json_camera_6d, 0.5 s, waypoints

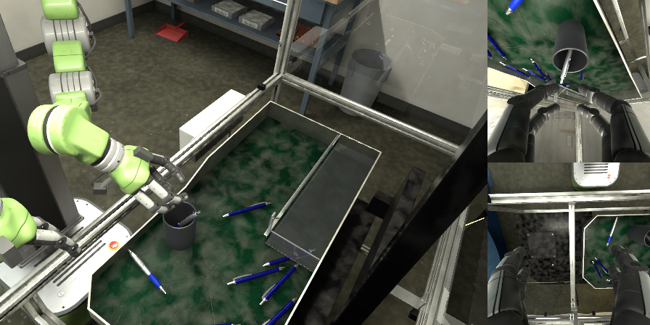R -303 160 481, -11 70 71, 54 -55 63, 126, tips 18 -74 147, 18 74 147, -18 74 147, -18 -74 147. L -143 61 740, 60 45 67, -22 -71 67, 28, tips 18 22 147, 18 -22 147, -18 -22 147, -18 22 146. Camera 1593, 11 -70 -71
{"right": {"position": [-0.303, 0.160, 0.481], "rotation": [-0.834, -0.452, 0.317, 0.541, -0.554, 0.633], "gripper": 0.126, "thumb": [0.018, -0.074, 0.147], "index": [0.018, 0.074, 0.147], "middle": [-0.018, 0.074, 0.147], "ring": [-0.018, -0.074, 0.147]}, "left": {"position": [-0.143, 0.061, 0.740], "rotation": [-0.771, 0.548, 0.324, -0.219, -0.707, 0.672], "gripper": 0.028, "thumb": [0.018, 0.022, 0.147], "index": [0.018, -0.022, 0.147], "middle": [-0.018, -0.022, 0.147], "ring": [-0.018, 0.022, 0.146]}}

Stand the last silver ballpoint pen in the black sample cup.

{"right": {"position": [-0.302, 0.160, 0.481], "rotation": [-0.834, -0.452, 0.316, 0.541, -0.554, 0.633], "gripper": 0.126, "thumb": [0.018, -0.074, 0.147], "index": [0.018, 0.074, 0.147], "middle": [-0.018, 0.074, 0.147], "ring": [-0.018, -0.074, 0.147]}, "left": {"position": [-0.163, 0.067, 0.727], "rotation": [-0.723, 0.666, -0.182, -0.657, -0.583, 0.479], "gripper": 0.028, "thumb": [0.018, 0.022, 0.147], "index": [0.018, -0.022, 0.147], "middle": [-0.018, -0.021, 0.146], "ring": [-0.018, 0.021, 0.146]}}
